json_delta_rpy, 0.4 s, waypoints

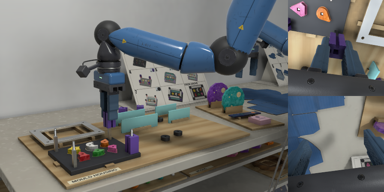R 485 -272 142, 0 0 -100, 0 100 0, 94. L 436 467 96, 0 0 -100, 100 -6 0, 25. Base. Camera -318 960 345, 75 -62 -21, -63 -77 1

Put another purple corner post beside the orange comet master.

{"right": {"position": {"x": 0.4, "y": 0.0, "z": -0.3}}, "left": {"position": {"x": 0.1, "y": 0.0, "z": -3.3}, "rotation": {"roll": 0.0, "pitch": -0.1, "yaw": 0.1}, "grip": 0.00}, "base": {"forward": 0.1, "left": -0.1, "turn_left": 0.0}}
